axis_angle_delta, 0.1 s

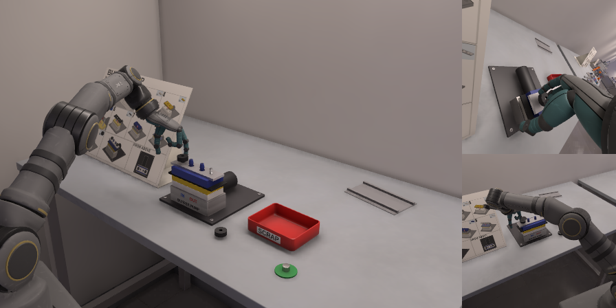R 562 238 983, 0 0 -100, 62 -79 0, 42, tips 13 3 105, 14 79 105, 5 36 62. Base. Camera -79 -747 1459, 60 70 -38, 76 -65 0

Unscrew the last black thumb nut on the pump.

position: -2.5 1.0 0.0; rotation: 0.14 -0.65 0.75 0.2; gripper: 3.9; thumb: 0.0 0.0 0.0; index: 0.0 -0.5 0.0; middle: 0.0 0.0 0.0
base: 0.0 0.0 0.0
